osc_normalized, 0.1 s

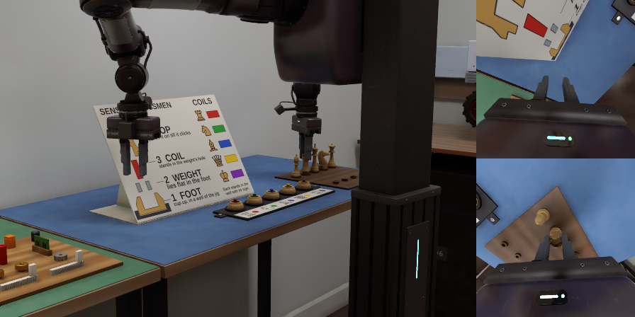R 475 -378 61, 0 0 -100, 93 -38 0, 22. L 360 326 126, 0 0 -100, -87 -50 0, 28. Base. Camera -912 1190 429, 72 -67 -18, -68 -73 0

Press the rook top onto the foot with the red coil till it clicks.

[-0.057, 0.024, 0.049, 0.000, -0.001, 0.021, 1.00, 0.000, 0.000, 0.000, 0.000, 0.000, 0.000, 0.49, 0.000, 0.000, 0.000]
